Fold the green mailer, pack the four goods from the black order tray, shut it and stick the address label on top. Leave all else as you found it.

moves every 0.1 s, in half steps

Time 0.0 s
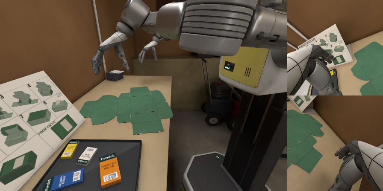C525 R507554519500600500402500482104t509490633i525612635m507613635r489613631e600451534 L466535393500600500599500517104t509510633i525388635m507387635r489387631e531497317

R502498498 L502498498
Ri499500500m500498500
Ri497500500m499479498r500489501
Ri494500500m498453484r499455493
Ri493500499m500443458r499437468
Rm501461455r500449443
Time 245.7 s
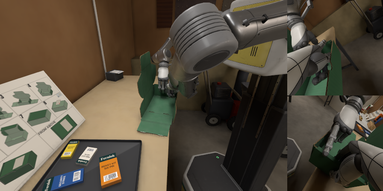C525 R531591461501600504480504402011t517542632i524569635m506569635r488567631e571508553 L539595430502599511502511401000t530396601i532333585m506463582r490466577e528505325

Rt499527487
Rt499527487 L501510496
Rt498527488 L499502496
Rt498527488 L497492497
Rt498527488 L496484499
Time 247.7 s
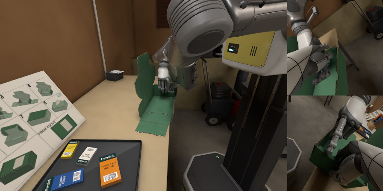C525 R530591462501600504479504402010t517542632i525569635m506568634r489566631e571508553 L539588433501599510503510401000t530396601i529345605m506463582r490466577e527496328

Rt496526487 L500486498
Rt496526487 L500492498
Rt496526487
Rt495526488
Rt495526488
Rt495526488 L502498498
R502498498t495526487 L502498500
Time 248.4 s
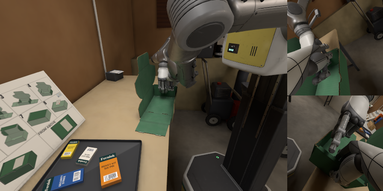C525 R530591462501600504480504402010t517542632i525569635m506568634r489566631e571508553 L538585433501600510503510401000t530396601i529345605m506463582r490466577e527494328

R500498500500498500500t495526487r500498500 L500494502
R497498503500496500500t495526488 L497492505504502501500
R495500505500494500500t495526488 L494488509506504499500
R493500503500492500500t495526488r500496499 L492486510506504499500
R491498504500490500500t494526488 L489486512508502500500
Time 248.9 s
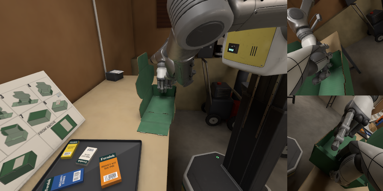C525 R528591463501600504485504401010t517542632i525568634m506568634r489565631e571509553 L536582436502599514500514401000t530396601i529345605m506463582r490466577e527493328

R490498506500490500500t494526488 L489488514508504500500
R491498504500492500500t494526488 L489490514508504500500
R491500504502492500500t494526488 L489490514508504500500
R491498504502490500500t494526488 L489492512508504500500
R491498504500492500500t494526488 L489494512508504502500
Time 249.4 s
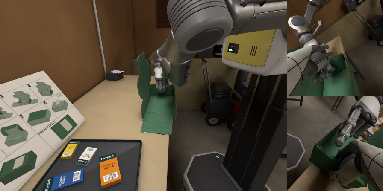C525 R525591465501600504493504400010t517541632i525568634m506567634r489565631e570510552 L533580440503598521497521402000t530396601i529345605m506463582r490466577e527495328

R490498506500492500500t494526488 L489498512508504502500
R491498504500490500500t494526488 L487500511508502500500
R491500504500490500500t493526488 L487502511508502500500
R491498502500492500500t493526488 L487504511508504502500
R491498502502492500500t493526488 L488504510508504502500
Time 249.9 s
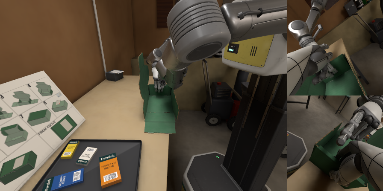C525 R522591466501600504501504400010t517541632i525568634m506567634r489565631e569512551 L528581444503596528493528404000t530396601i529345605m506463582r490466577e527500328

R493500505502494500500t493526488 L490502506508502502500
R495498503500496500500t493526488 L493502503506502501500
R498498502500496500500t493527487i498478491m500491496 L498502502
Rt493527488
Rt493527487i497479492m500492497
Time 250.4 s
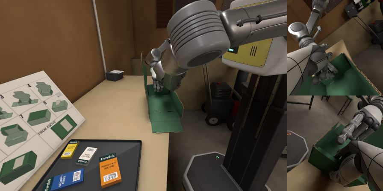C525 R521592467501600504505504400009t517541632i527566634m507567634r489565631e568513551 L527582445503595531492531405000t530396601i529345605m506463582r490466577e528504328

Rt493528487i496482493
Rt493528487
Rt493528487
Rt493528487
Rt493528487i496481492 L502500498
Rt493528487 L505504497498496500500
Rt493528487 L507510495496494501500
Rt493528487 L510514494493492503500
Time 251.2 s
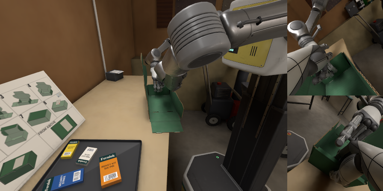C525 R521591467501600504505504400009t517541632i525567634m507567634r489565631e568513551 L527583445502596529494529405000t530396601i529345605m506463582r490466577e528505328

Rt493528487 L510518492491490502500
Rt493528487 L510520492492490500500
Rt493528487 L508520494492492500500
Rt493528487 L506520493
Rt493528487 L505518495
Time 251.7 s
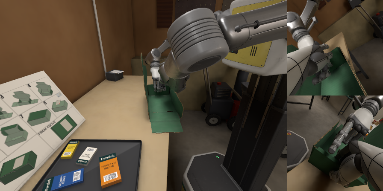C525 R521591467501600504505504400009t517541632i525567634m507567634r489565631e568513551 L529589443500597523501523403000t530396601i529345605m506463582r490466577e528507329

Rt493528487 L503514497
Rt493528487 L502508498
Rt493528487
Rt493528487
Rt493528487r500496499
Rt493528487
Rt493528487 L502500498
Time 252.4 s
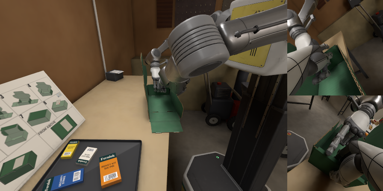C525 R521591467501600504505504400009t517541632i525567634m507567634r489565631e568513551 L529591443500597523501523403000t530396601i529345605m506463582r490466577e528509329

Rt493528487 L502504498
Rt493528487r500495499 L503506497
Rt493528487 L503510497
Rt493528487 L501512496
Rt493528487 L503514497
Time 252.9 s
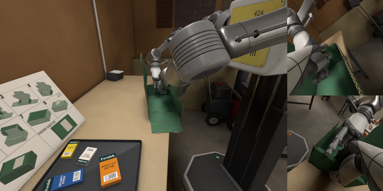C525 R521591467501600504505504400009t517541632i525566634m507566634r489565632e568513551 L529593442500597523501523403000t530396601i529342601m506463582r490466577e529512328

Rt493528487r499495498 L503516497
Rt493528487 L503518497
Rt493528487m500493497 L501520496
Rt493528487 L500522498
Rt493528486 L500522498
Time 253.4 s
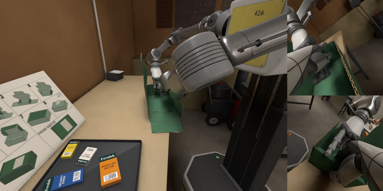C525 R521591467501600504505504400009t517541632i525566634m507566634r488565631e568513551 L529597442500597526501526403000t530396601i529336592m506463582r490466577e530517327

Rt493529486 L500520498
Rt493529486 L501518496
Rt493528486
Rt493529486
Rt493528487 L502512498
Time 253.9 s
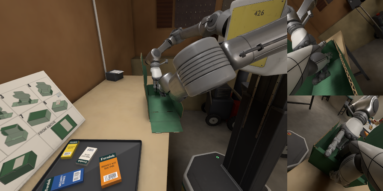C525 R521591467501600504505504400009t517541632i525566634m507566634r488565631e568513551 L529598442500596527501527404000t530396601i529335589m506463582r490466577e531519326

Rt493528487
Rt496519492i498487495m499496498r500497499 L500512498
Rt499505499i500497499m500499500r500499500 L500516498
R501498496t500499500i500501500m500501500r500501500 L502518498
R501500494 L503520497
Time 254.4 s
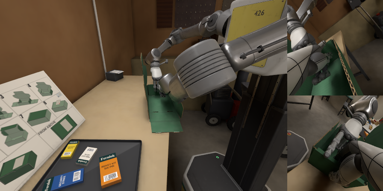C525 R521591466501600504505504400013t517538633i525568635m507568634r488566632e567513551 L529599442500596527501527404000t530396601i530334587m506463582r490466577e532520326

Rt500501499m500501500r500501500 L501524496
Rt500502499i500501500m500501500r500501500 L501526496
R500500498 L503528497
L503530497
Rt501504499 L503532497
